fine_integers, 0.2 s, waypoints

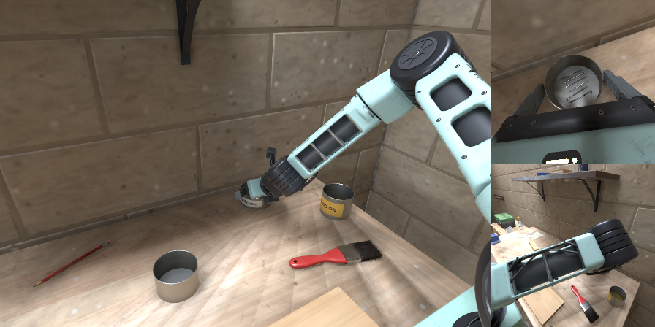R 861 -192 33, 74 -9 -67, -12 -99 1, 110. Camera 218 198 530, 78 -42 -47, -47 -88 1
86063,-19184,3254,28151,-1643,12543,11000

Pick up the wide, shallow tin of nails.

86858,-19225,2511,28143,-1631,12560,11000
